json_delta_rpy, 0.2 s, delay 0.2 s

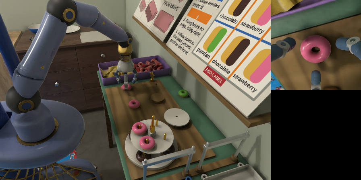R 379 355 44, 0 0 -100, 92 -39 0, 71, tips 0 -44 146, 38 22 146, -37 21 146. Base. Camera 515 -483 619, -8 80 -59, 99 10 0

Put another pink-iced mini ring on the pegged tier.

{"arm": {"position": {"x": 0.2, "y": 0.3, "z": -3.4}}}
